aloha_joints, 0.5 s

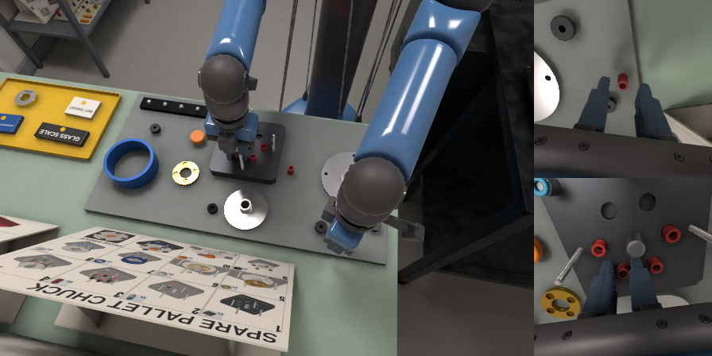R joints -10 14 82 0 -95 5, 514 -139 49, 0 0 -100, -9 100 0, 20. L joints -10 40 40 0 -80 -94, 641 112 59, 0 0 -100, 97 -26 0, 32. Torso joints 811. Base. Camera 853 40 659, -44 -14 -89, -29 96 -1
[-0.182, 0.705, 0.697, 0.003, -1.401, -1.649, 0.34, -0.174, 0.237, 1.423, 0.001, -1.661, 0.088, 0.21, 0.811, 0.000, 0.000, 0.000]

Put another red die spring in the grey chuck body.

[-0.181, 0.705, 0.697, 0.003, -1.401, -1.649, 0.34, -0.207, 0.251, 1.576, 0.001, -1.827, -0.059, 0.36, 0.811, 0.000, 0.000, 0.000]
